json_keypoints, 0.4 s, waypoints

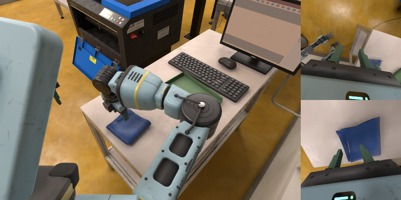R 537 -188 67, 10 -8 -99, -66 -75 -1, 54. L 499 51 162, 0 0 -100, 74 -67 0, 49. Camera 90 -320 663, 66 1 -75, 1 -100 -1
{"right": {"points": [525.4, -178.5, 185.9, 561.6, -160.1, 67.1, 512.8, -215.2, 66.5]}, "left": {"points": [499.0, 50.4, 281.6, 524.6, 27.9, 161.5, 473.6, 74.1, 161.7]}}

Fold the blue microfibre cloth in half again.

{"right": {"points": [490.2, -199.2, 186.2, 537.6, -187.5, 69.9, 489.7, -248.7, 70.1]}, "left": {"points": [498.9, 50.2, 281.5, 524.7, 27.5, 161.4, 473.6, 73.7, 161.5]}}
